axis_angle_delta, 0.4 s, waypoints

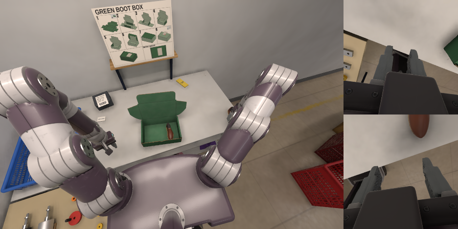R 351 -515 111, 0 0 -100, -6 -100 0, 72. L 296 272 147, 0 0 -100, 35 -94 0, 28. Base. Head -11 57. Camera 10 -14 835, 53 -11 -84, -20 -98 0

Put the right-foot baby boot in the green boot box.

right position: 0.0 -0.1 -0.1
left position: 0.0 -0.1 0.0; rotation: 0.35 0.92 0.17 0.1
base: 8.3 -0.2 -6.7
